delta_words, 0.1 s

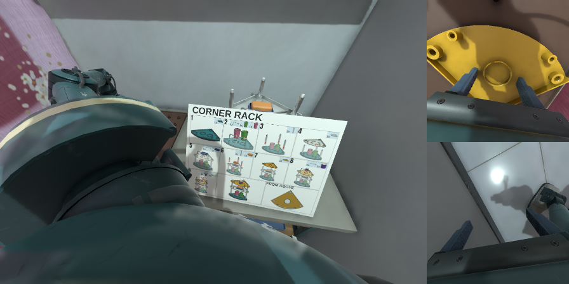R 236 942 -374, 3 100 -1, -94 3 34, 110. L -465 448 601, 0 100 0, -99 0 15, 80. Base. Head 52 46. Camera 1290, 0 72 70, 100 0 0

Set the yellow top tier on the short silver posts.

L down 3 B500500500
